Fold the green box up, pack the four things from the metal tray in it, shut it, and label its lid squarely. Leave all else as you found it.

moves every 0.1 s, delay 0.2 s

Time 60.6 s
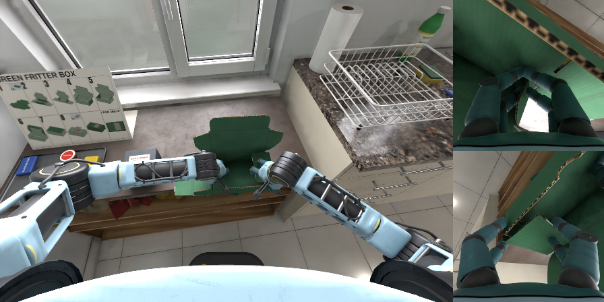C556 R538645325498595532425477562065t519462631i519543632m481542631r481460631e600602258 L493658334509592537419528449000t517498628i519489630m481490632r481502627e419587290 E500556

R500514505477500498500t500510498i500482497m500480497r500516497 Lt501484490
R498513504483502498500t500513498i500485497m500479497r500515497 L499516497
R497513502490502499500t500514498i500486497m500479497r500515497
R496512501496502500500t499514498i500487497m500484497r500515497
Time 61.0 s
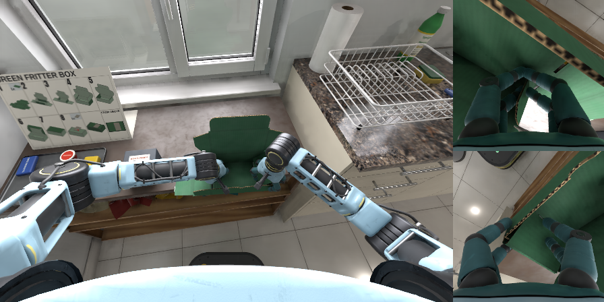C556 R538650325500600503423498564038t519470630i519525630m481530630r481474630e592603268 L493658334509592537419528449000t517498628i519489630m481490632r481502627e419587289 E500556

R496512500t499511498m500488498
R497509500t499505499i500499500m500497500r500508499
R498507500t500504500i500504502m500499501r500506500
R499506499m500496500r500506499
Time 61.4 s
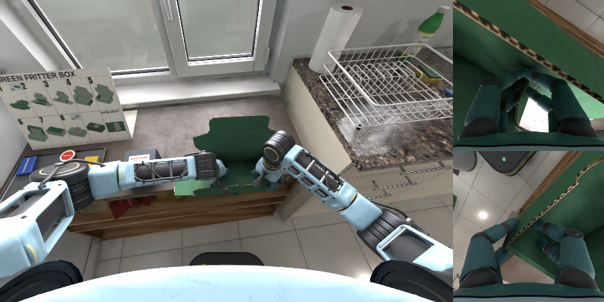C556 R538653325501600500424501565020t519478629i519513627m481521629r481477629e590603269 L493658335509592537419528449000t517498628i519489630m481490632r481502627e418587290 E500556

R500505499500500500500t500505499i500500501m500492498r500510497
R501504499t500513496i500487495m500480493r500522492
R502503498500499500500t500513495i500485493m500478491r500523491
R502502498i500486493m500477491r500523491
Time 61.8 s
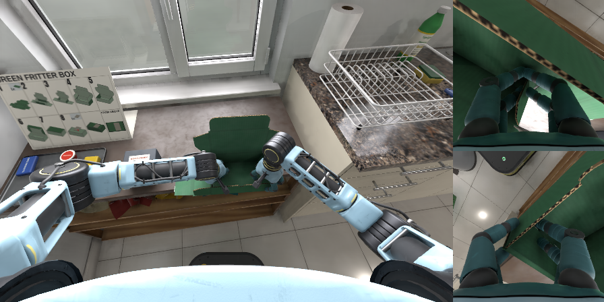C556 R538653324501600500423501564018t519480629i519515628m481522629r481478629e591603269 L493658334509592537419528449000t517498628i519489630m481490632r481502627e419587289 E500556

R502502498t499511496i500493497m500475490r500523491
R502501498499500501500t499510496m500473488r500523490
R503501497t499510496i500495498m500471487r500524489
R504501497t500511496i500493496m500470486r500524489
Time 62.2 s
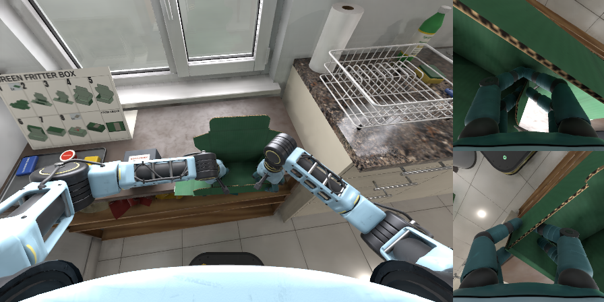C556 R539653323501600500422501562005t519484628i519505624m481523629r481481629e593603267 L493658334509593537419528449000t517498628i519489630m481490632r481502627e419587289 E500556

R504500497i500491495m500469485r500525488
R504500498499501499500t499511495i500489494m500467484r500526488
Ri500488493m500466483r500526487
hold
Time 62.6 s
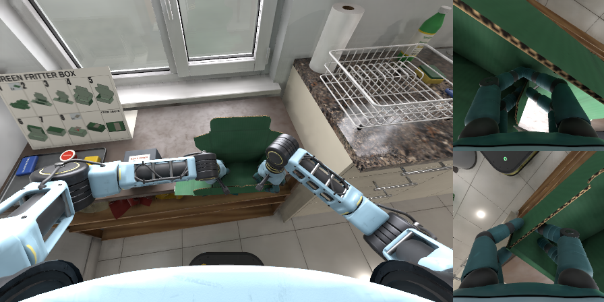C556 R540653322500600500421500562004t519486628i519506625m481523629r481482629e594603267 L494658334509593537419528449000t517498628i519489630m481490632r481502627e419587289 E500556

hold
Rm500467484
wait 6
R504499500
R504498499
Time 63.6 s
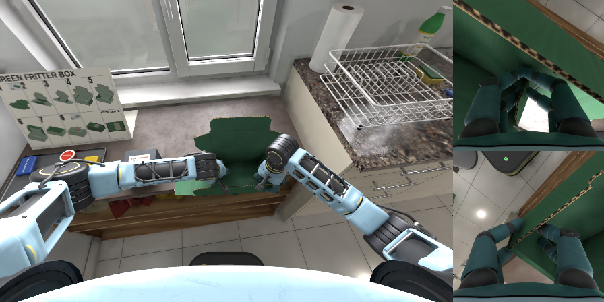C556 R540653322500600500421500562004t519486628i519506625m481522629r481482629e594603267 L494658334510593537419528449000t517498628i519489630m481490632r481502627e419587289 E500556

Rt499509496i500487492m500466482
hold
hold
Ri500486492m500469484
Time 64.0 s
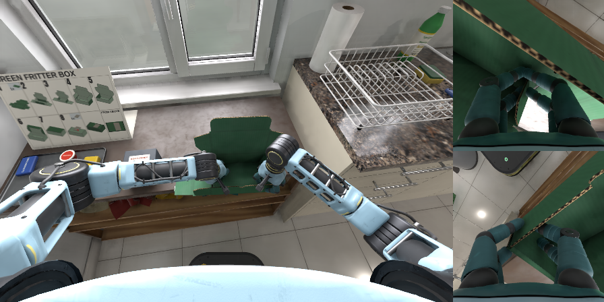C556 R540653322500600499422501562004t519486628i519506625m481520629r481483629e594603266 L494658334510593537419528449000t517498628i519489630m481490632r481502627e419587289 E500556

R503497501
R503496501i500485491m500475488
R502495501i500485490m500483492r500522488
R502495501501500500500
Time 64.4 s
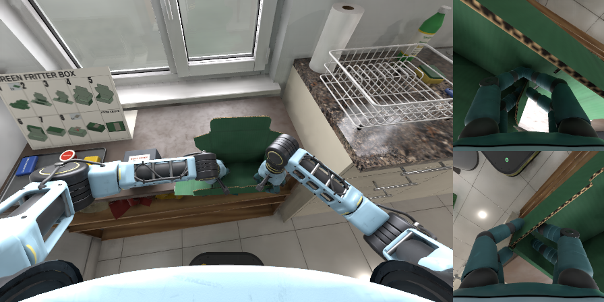C556 R540653322501600499422501562003t519487628i519506625m481511626r481485628e594603267 L494658334510593537419528449000t517498628i519489630m481490632r481502627e419587289 E500556

hold
hold
Rt499508497m501484492r501521489
R499497504t500504499i500493496m500492497r500511496 L498516498
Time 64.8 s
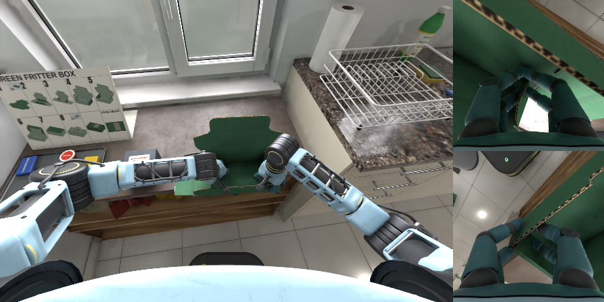C556 R540653322500600499422501562003t519487628i519506625m481511626r481485628e594603266 L493658334510593536419528449000t517498628i519489630m481490632r481502627e419587289 E500556

R495497506t500499500i500501500m500501500r500499500
R493493508t500498500i500502500m500502500r500498500
R491487508t500497499i500505500m500504500r500497499
R493474507501498501500t499491500i500515503m500512502r500492500
R496464507501494503500t499496501i500511504m500507503r500499500
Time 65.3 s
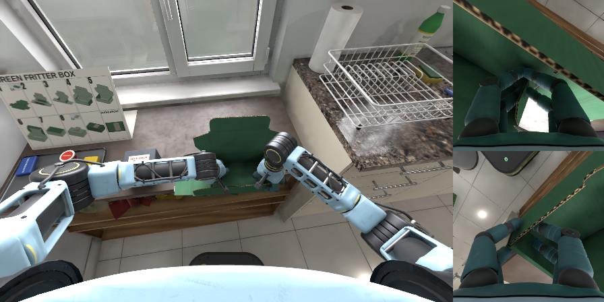C556 R538651323501600499422501562011t520481629i519508625m481513627r481478630e591603269 L493658334509593537419528449000t517498628i519489630m481490632r481502627e418587289 E500556

R500465511503484507500t499493502i500513505m500509504r500497501
R503475515505475511500i500506504m500504503
R504486518506468514500t500502500i500498501m500497500r500505499
R505492519507465516500t500503501i500502502m500501501r500504501
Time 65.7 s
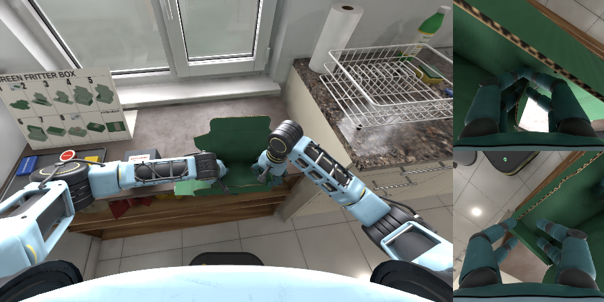C556 R538641326496600501415496553031t519474630i519520629m481522630r481473630e593601271 L493658334509593537419528449000t517498627i519489630m481490632r481502627e419587289 E500556

R505495519507464517500t500504499i500496499m500494499r500506499
R502496518507466519500t500503500i500501501m500500501r500503501
R493499514505474524500t500503499i500496499m500496499r500504499
R485503509502482528500t500509498i500487496m500488496r500513496
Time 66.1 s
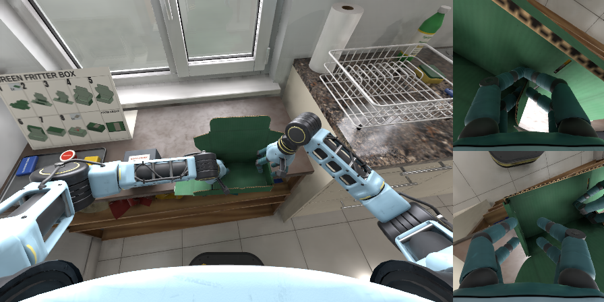C556 R538638332473596502404473509027t519476630i519520630m481520630r481477630e600596271 L493658334509593537419528449000t517498627i519489630m481490632r481502627e419587289 E500556

R485508504500491523500t500501500i500498500m500497500r500503500
R491511502500496513500t500506499i500491498m500491498r500510498
R497512501t500497502i500508503m500507503r500495503
R499510500i500507502m500507502r500495502
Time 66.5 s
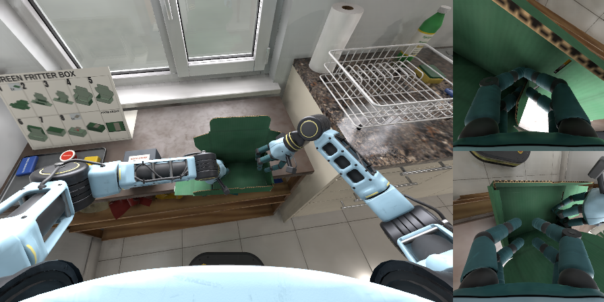C556 R533639334449586497414449494017t519481630i519514629m481514629r481484629e600598269 L493658334509593537419528449000t517498627i519489630m481490632r481502627e419587289 E500556

R499509500
R499508500
R499508500
Rt500497501r500498500
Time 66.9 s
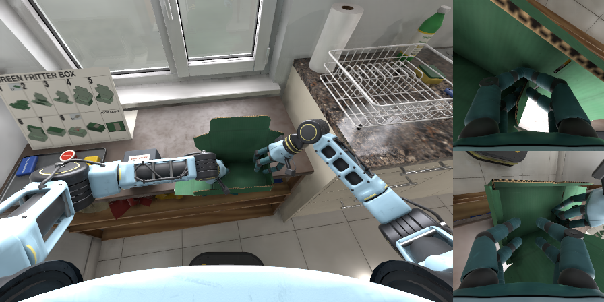C556 R533641334448585497415448493022t519481631i519520631m481520631r481481631e599598268 L493658334509593537419528449000t517498627i519489630m481490632r481502627e419587289 E500556

Rt500495501
Rr500496500
Rt500493502r500495501
hold
Rt500492502r500494501 L500501501500500500500
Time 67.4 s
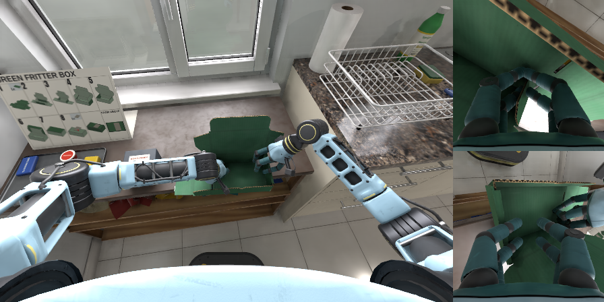C556 R533641334449586497414449493022t519483630i519521631m481520631r481482630e599598269 L493658334509593537419528449000t517498627i519489630m481490632r481502627e419587290 E500556

Rt500492502r500494501
Rt500491502
Rt500491503r500493502
Rt500491503 Lt501483489
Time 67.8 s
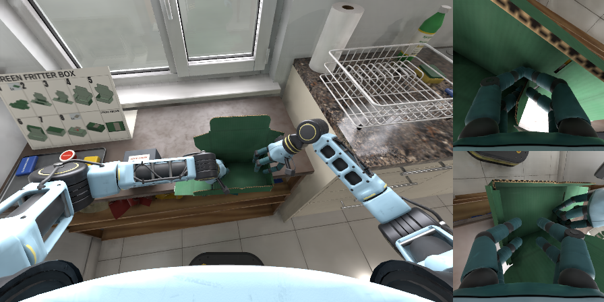C556 R533641334449586497414449493023t519482630i519521631m481520631r481481630e600598268 L493657334510592537419529449000t518499628i519490631m481490632r481502627e418587289 E500556

Rt500491503 L500500500500500500500
Rr500494502
Rt499491502
hold
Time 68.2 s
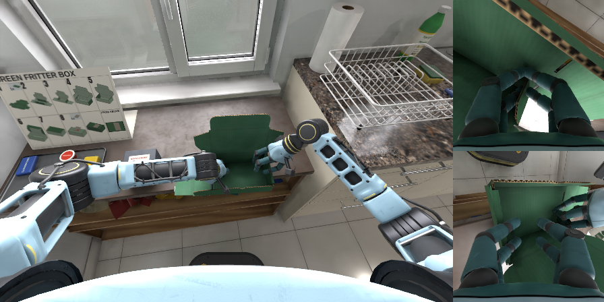C556 R533641334449586497414449494025t519480631i519521631m481520631r481479631e600598268 L494657334510592537419529450000t518499628i519490631m481490632r481502627e419587289 E500556

hold
Rr500495501 Lt500489493i500528484m500530481r500481489
Lt500502499i500512494m500513492r500497498
Lt500512502i500499499m500499498r500509503
Lt501513503i500496501m500496499r500512504
Rt500491501 Lm500496499r500512504
Lt500510503i500497501r500510503
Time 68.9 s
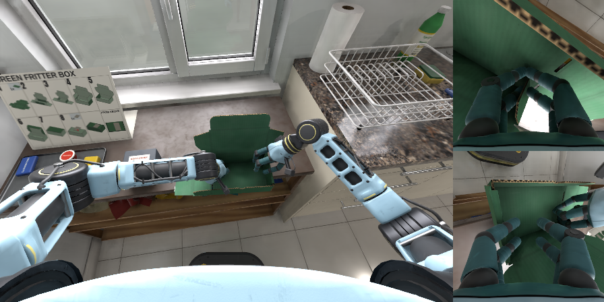C556 R533641334449586497414449494025t519480631i519521631m481520631r481479631e600598268 L494657334510592537419529450000t518504628i519490630m481489631r481506628e419587289 E500556

Lt500511503
Lt500516503i500495499m500496500r500507500
Rr500495500 Lt500519504i500494500m500495501r500508500
Lt500520504
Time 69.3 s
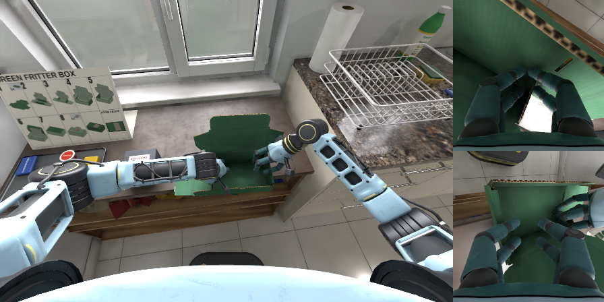C556 R533641334449586498414449494025t519480631i519521631m481520631r481479631e600598268 L494657334510592537419529449004t518507629i519487631m481486631r481517632e419587289 E500556

Rt499490502 Lt500520503m500497500r500501499
Rr500495501 Lt501520504r500497499
L495507498498500503500t501520504r500495499
L491508497498500504500t501519504r500495499
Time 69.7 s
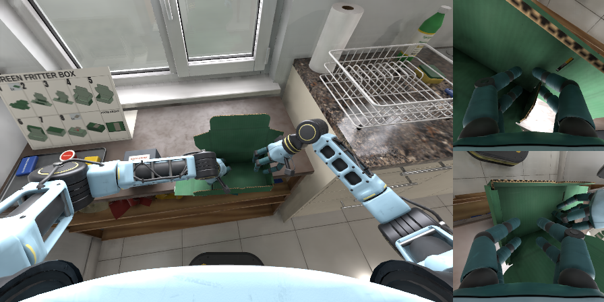C556 R533641334449586497414449494024t519480631i519521631m481520631r481479631e599598268 L494656334510592537419530449017t518515629i519482631m481481631r481524632e418587289 E500556

L487499495t501520504r500495499
L483486494t500521505r500498500
Rr500496502 L480466493t500520504
R500506500500500500500t500484501i500505500m500505500r500491501 L478451492500500501500t500511501i500501500m500501500
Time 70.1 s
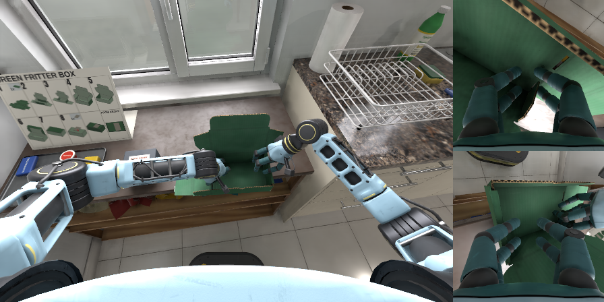C556 R533641334449586497414449494025t518480631i519521631m481520631r481479631e599598268 L491655333508593535418526448024t519521631i519481631m481481631r481519631e416586289 E500556

R496495501502500493500t500481501i500507500m500507500r500488501 L480456485497493500500t500497500
R490482502503500483500i500505500m500505500r500489501 L483472479494486499500t500496498i500495500m500496500r500504500
R485482504505500473500t500475499i500513500m500513500r500484500 L486486474492480499500t500490498i500495500
R482489505506501466500t500496499i500509500m500509500r500494499 L487491470491478499500t500498498i500496500m500497500r500503500e494500495
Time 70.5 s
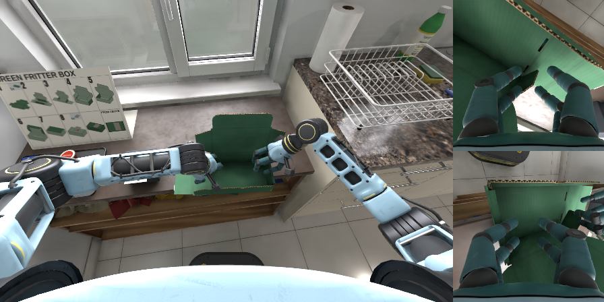C556 R533640334454589498411454494041t518468632i519525631m481525631r481471632e599597270 L484641329507594534421526445036t519535633i519482631m481482631r481519631e408581287 E500556

R482509505507502467500t500497499i500515500m500515500r500491499 L486492468491477499500t500499499m500498500
R483526505506502472500t500503500i500510500 L486493469491477498500t500499500i500497500m500497500r500503500
R486541503504501482500t500501500 L488499472491478498500t500497500i500496500m500496500r500504500
R490547501 L490506475492481499500m500496500r500504500
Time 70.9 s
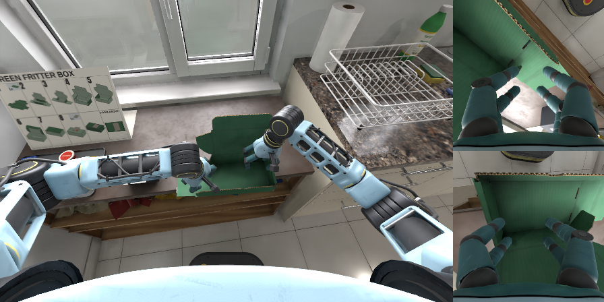C556 R527640335489599504401489493064t518457631i519537631m481537631r481461631e588596280 L479638318501597525438521424036t519530631i519477631m481478631r481522631e405581284 E500556

R494542499 L493514483494487500500
R497533499 L497519490497493500500
R499524499 L499522496
R500518499 L500522498
